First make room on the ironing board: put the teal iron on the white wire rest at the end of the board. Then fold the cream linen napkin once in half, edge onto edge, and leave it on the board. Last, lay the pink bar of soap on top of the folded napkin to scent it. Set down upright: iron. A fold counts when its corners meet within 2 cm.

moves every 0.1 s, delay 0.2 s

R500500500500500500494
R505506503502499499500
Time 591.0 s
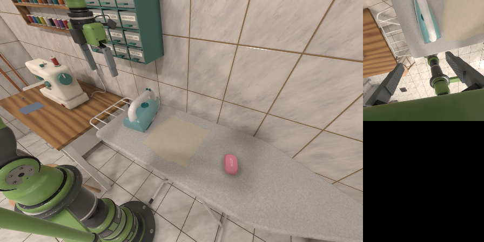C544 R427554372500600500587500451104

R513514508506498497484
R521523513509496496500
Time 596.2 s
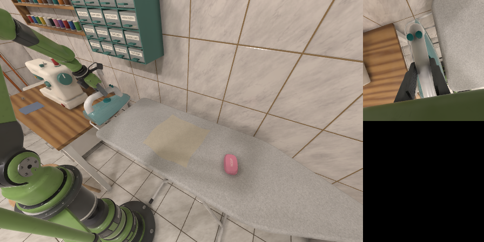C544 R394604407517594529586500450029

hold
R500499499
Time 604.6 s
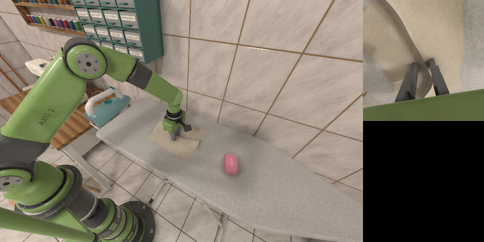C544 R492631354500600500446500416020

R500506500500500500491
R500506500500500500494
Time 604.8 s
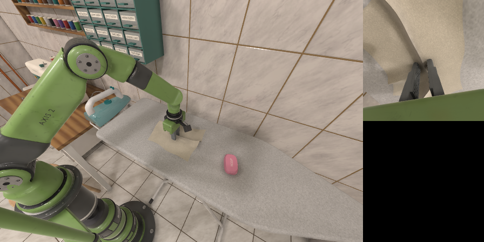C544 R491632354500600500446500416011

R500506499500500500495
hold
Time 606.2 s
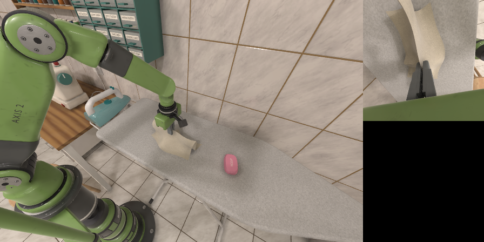C544 R487612346504600505446506416002

R489473482502500498500
R491476484502500499500
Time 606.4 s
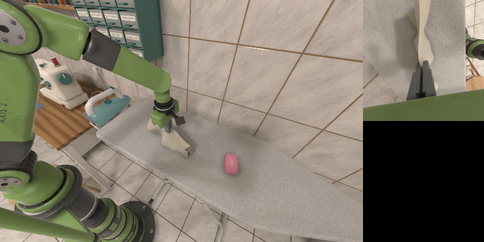C544 R485606342505600507446508416002

R493481488502500499500
R495486491
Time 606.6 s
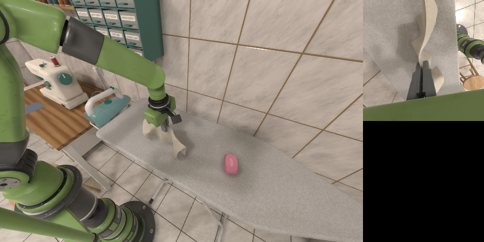C544 R482600338506599509446511416002

R497493495
hold
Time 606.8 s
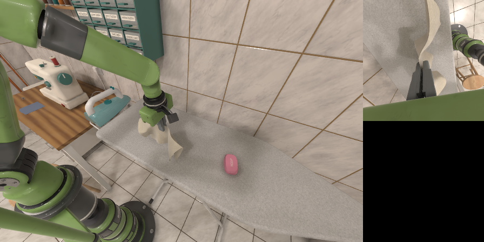C544 R481596336507599510446512416002

hold
hold
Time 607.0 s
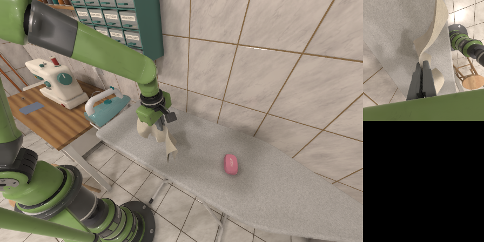C544 R481595335507599510446512417002

hold
hold
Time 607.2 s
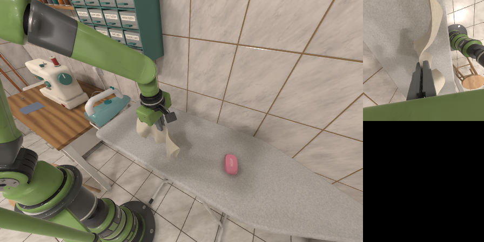C544 R481595335507599510446512417002

hold
hold
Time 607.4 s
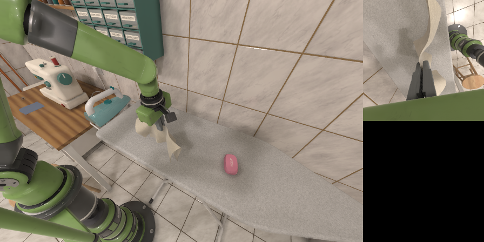C544 R481595335507599510446512417002

hold
hold
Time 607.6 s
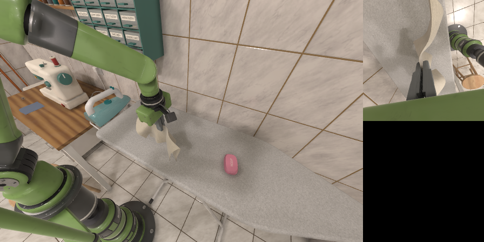C544 R481595335507599510446512416002

hold
hold
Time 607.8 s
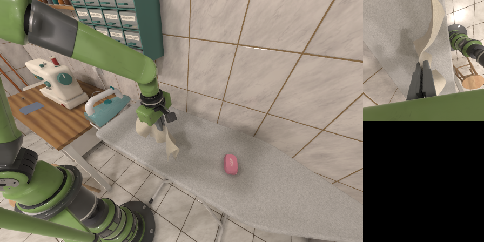C544 R481595335507599510446512416002

hold
hold
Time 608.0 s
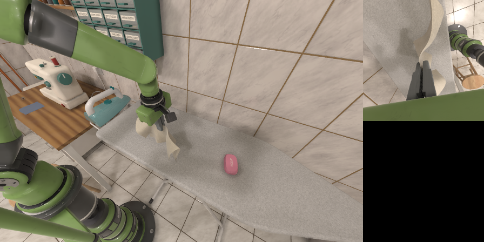C544 R481595335507599510446512416002

hold
hold
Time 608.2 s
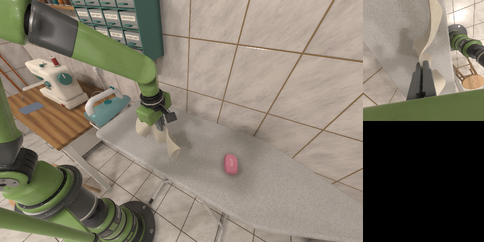C544 R481595335507599510446512416002

hold
hold
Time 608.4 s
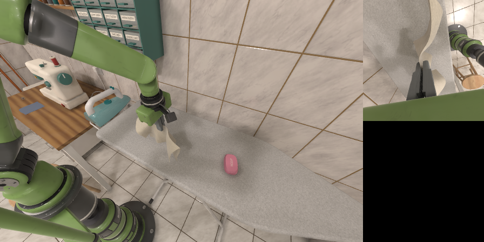C544 R481595335507599510446512416002

hold
R492510493502497500500
R485521486503494501500
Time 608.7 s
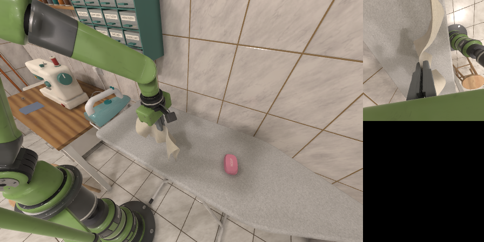C544 R481595335507599510446512416002

R482526482503493501500
R483526484502493501500
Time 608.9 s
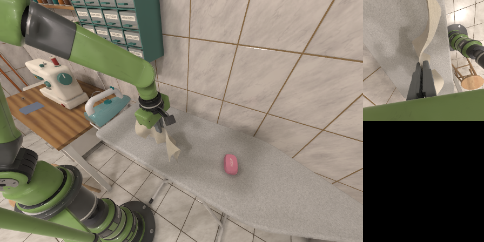C544 R478599332506599512450514415002

R493522494500491502500
R505518505497489504500
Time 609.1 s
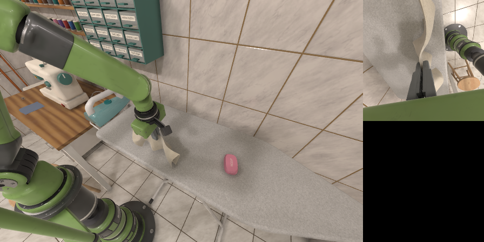C544 R474605329504599514454515412002

R516514514493487505500
R522512520491486506500
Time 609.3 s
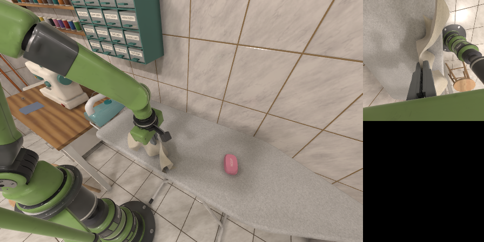C544 R475609329501599513461512409002

R524511523490486505500
R523510522490487504500
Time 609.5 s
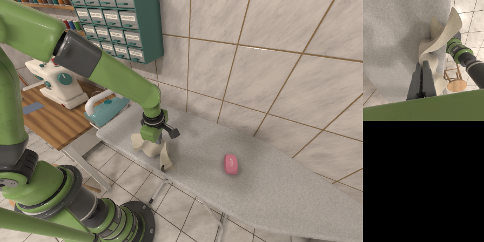C544 R479611333495600506470505405002

R519508519489489503500
R514506517487492502500
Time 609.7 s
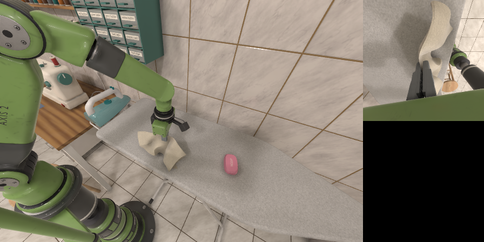C544 R484614338492600498479496402002

R508502514485495501500
R502499511483497500500
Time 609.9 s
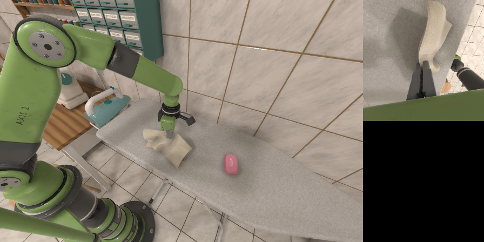C544 R487615342490599488486487402002

R499498510482499499500
R498498511483499499500
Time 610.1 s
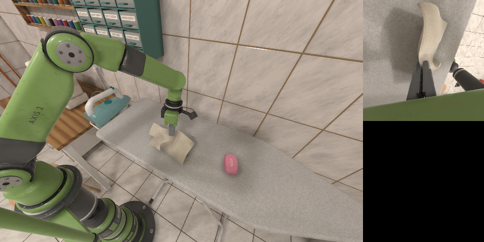C544 R488615344490597476488475404002

R500502514487499498500
R501507518493499496500
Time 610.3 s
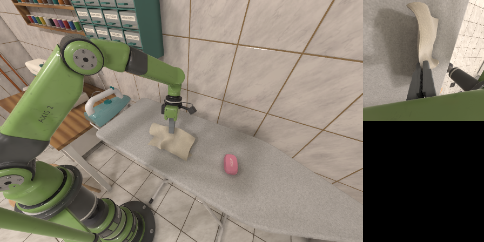C544 R487614346491593464489463408002

R504513523501498495500
R507517526506497493500
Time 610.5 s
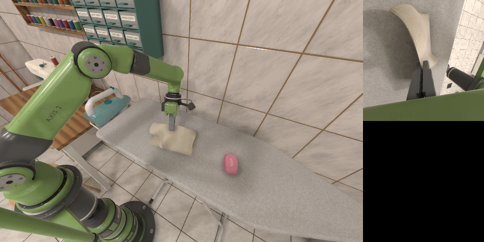C544 R488616350494591458488458410002

R510521526507493492500
R512524526506489491500
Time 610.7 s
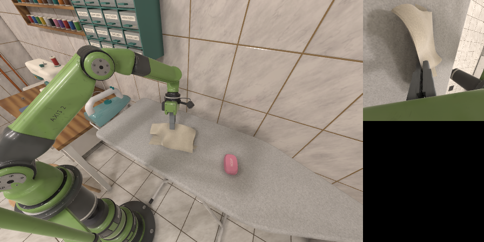C544 R489619356499592461488462408002

R513524525506487491500
R512522524506487491500
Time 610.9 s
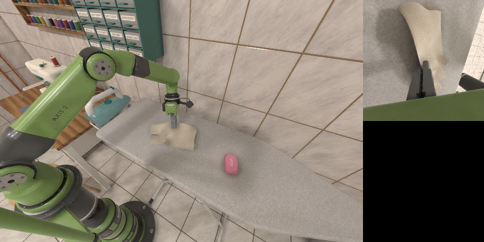C544 R491624361508594465493466406002

R508514515504492494500
R503505506
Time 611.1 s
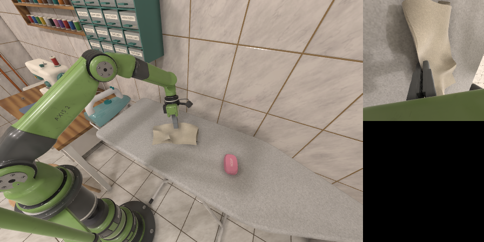C544 R494629366517594470500470405002

R501500501
hold
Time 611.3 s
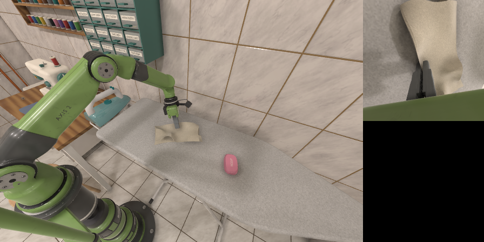C544 R495630367519594472501471404002

hold
hold
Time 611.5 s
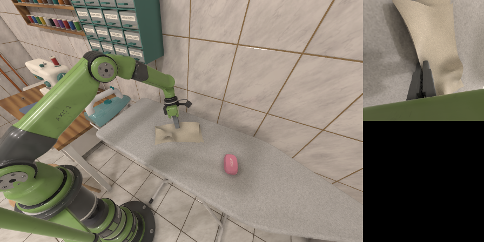C544 R495630368519594472501471404002

hold
R508501493502506503500
R515501487504513506500
